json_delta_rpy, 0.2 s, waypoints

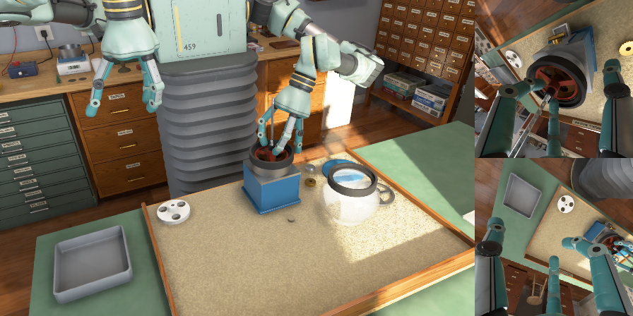R 498 -223 1137, 0 0 -100, -6 100 0, 75, tips 0 -90 144, 20 12 147, -20 12 147. L 453 74 949, 11 -46 -88, -20 86 -47, 81, tips 0 91 144, 22 -13 147, -25 -14 148. Base. Camera 1120 -246 1393, -80 26 -55, 33 94 -3

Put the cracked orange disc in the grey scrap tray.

{"right": {"grip": 0.52, "thumb": {"thumb_x": 0.0, "thumb_y": -0.1, "thumb_z": 0.0}, "index": {"index_x": -0.7, "index_y": 0.0, "index_z": 0.0}, "middle": {"middle_x": 0.7, "middle_y": 0.0, "middle_z": 0.0}}, "left": {"position": {"x": 0.3, "y": -0.6, "z": -4.8}, "grip": 0.56, "thumb": {"thumb_x": 0.0, "thumb_y": 0.1, "thumb_z": 0.0}, "index": {"index_x": 0.0, "index_y": 0.3, "index_z": -0.1}, "middle": {"middle_x": 1.2, "middle_y": 0.7, "middle_z": -1.0}}, "base": {"forward": 0.2, "left": -0.1, "turn_left": 0.0}}
